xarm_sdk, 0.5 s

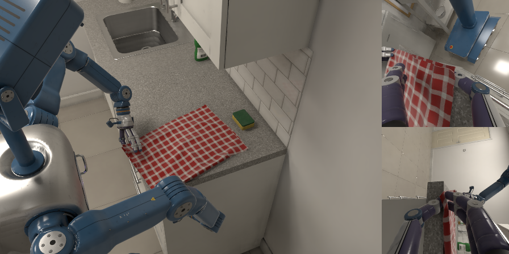R 427 83 917, -52 84 -17, -5 17 98, 0, tips 0 -8 146, 12 6 147, -12 7 148. L 365 357 919, -16 -64 -75, -39 74 -55, 75, tips 0 10 144, 12 -83 143, -12 -82 143. Camera 253 -686 2095, 25 65 -72, 93 -38 -2
right.set_servo_cartesian([427.3, 82.8, 917.3, 99.9, -2.8, -148.4])
right.set_gripper_position(0)
right.move_thumb(0.0, -8.2, 146.1)
right.move_index(11.5, 5.5, 147.4)
right.move_middle(-11.5, 7.0, 147.9)
left.set_servo_cartesian([365.1, 357.2, 918.7, -143.7, -21.5, -167.3])
left.set_gripper_position(507)
left.move_thumb(0.0, 9.6, 143.9)
left.move_index(11.5, -83.0, 143.1)
left.move_middle(-11.5, -82.5, 143.0)

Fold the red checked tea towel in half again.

right.set_servo_cartesian([427.6, 82.8, 916.8, 99.9, -2.8, -148.4])
right.move_thumb(0.0, 10.7, 136.4)
right.move_index(11.5, -9.7, 139.8)
right.move_middle(-11.5, -10.1, 139.9)
left.set_servo_cartesian([368.7, 354.7, 934.8, -143.9, -22.7, -167.6])
left.move_thumb(0.0, 10.4, 143.7)
left.move_index(11.5, -82.1, 143.4)
left.move_middle(-11.5, -82.6, 142.9)
